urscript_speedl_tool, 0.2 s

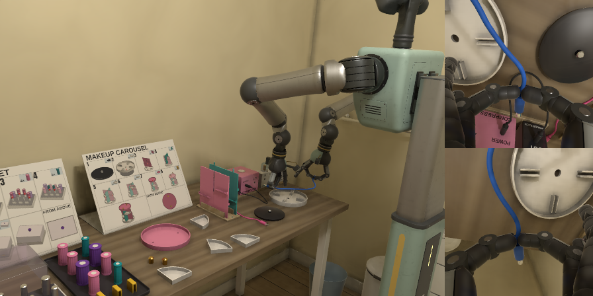R 456 610 1744, -17 98 10, -92 -20 34, 0, tips 0 -12 129, 23 78 145, 0 6 130, -23 78 145. L 263 626 1643, -4 100 5, -49 3 -87, 0, tips 0 12 129, 23 -79 145, 0 -6 130, -23 -79 145. Base. Camera 1492, 2 27 96, 100 -6 0

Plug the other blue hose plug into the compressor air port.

speedl(in_tool([-0.172, 0.043, 0.007, -0.05, 0.07, -0.33]), a=5) # right
rq_move(255) # right
set_thumb([0.000, 0.001, 0.000]) # right
set_index([0.000, 0.000, 0.000]) # right
set_middle([0.000, 0.000, 0.000]) # right
set_ring([0.000, 0.000, 0.000]) # right
speedl(in_tool([-0.112, -0.192, 0.042, -0.06, 0.00, 0.83]), a=5) # left
rq_move(255) # left
set_thumb([0.000, 0.000, 0.000]) # left
set_index([0.000, 0.000, 0.000]) # left
set_middle([0.000, 0.000, 0.000]) # left
set_ring([0.000, 0.000, 0.000]) # left
set_base([0.000, 0.000, 0.00])
